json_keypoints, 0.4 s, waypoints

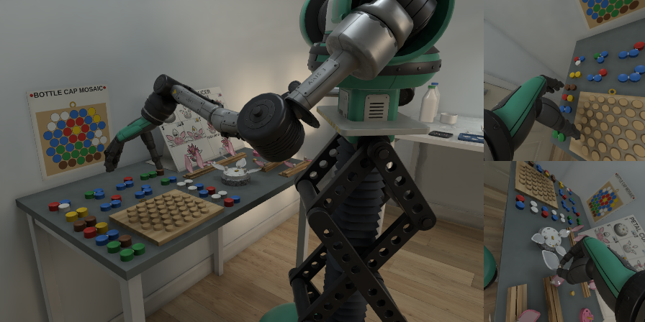R 193 -362 113, 7 -6 -100, 95 30 5, 1, tips 15 35 125, 16 57 126, 6 44 67, -10 41 60, -22 40 54. L 549 14 166, 0 0 -100, -100 0 0, 96, tips 15 12 123, 21 -106 124, 4 -106 125, -13 -107 122, -28 -104 102. Base. Camera 279 882 476, 0 -95 -32, -100 0 1
{"right": {"points": [184.6, -354.0, 232.9, 183.2, -364.7, 112.9, 203.1, -358.4, 113.9], "thumb": [15.4, 34.9, 124.9], "index": [15.8, 57.4, 125.7], "middle": [6.3, 44.3, 67.1], "ring": [-10.3, 40.8, 59.9], "little": [-21.7, 40.3, 54.4]}, "left": {"points": [549.6, 13.9, 286.4, 491.3, 13.9, 166.5, 607.3, 14.0, 166.2], "thumb": [15.1, 12.0, 123.1], "index": [21.1, -105.7, 124.2], "middle": [4.0, -106.2, 125.3], "ring": [-12.5, -106.9, 121.6], "little": [-28.1, -104.4, 102.2]}, "base": [0.0, 0.0, 0.000]}

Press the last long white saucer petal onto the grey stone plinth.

{"right": {"points": [267.3, -327.6, 215.9, 268.0, -330.2, 95.5, 288.1, -331.3, 97.4], "thumb": [15.5, 41.1, 123.3], "index": [16.7, 51.5, 124.0], "middle": [6.3, 44.2, 66.8], "ring": [-10.5, 41.0, 59.6], "little": [-21.1, 40.0, 55.0]}, "left": {"points": [549.5, 14.2, 285.9, 491.3, 14.2, 166.0, 607.3, 14.4, 165.8]}, "base": [0.2, 0.1, 0.000]}
